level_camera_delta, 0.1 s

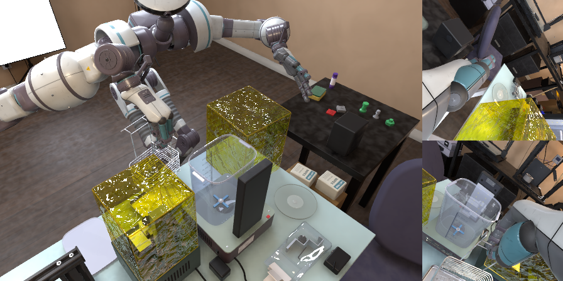R -142 598 654, 4 100 -6, 73 -7 -68, 0, tips 21 54 151, 29 66 154, 6 68 153. L 284 646 1041, -46 25 -85, -82 -49 30, 35, tips 72 -128 91, 38 -177 120, 6 -189 125. Camera 934, 0 68 74, 100 -1 0

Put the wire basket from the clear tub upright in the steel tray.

R499555501500500500500t501507497i500493497m500497499 L500500500500500500499t500500500i500500500
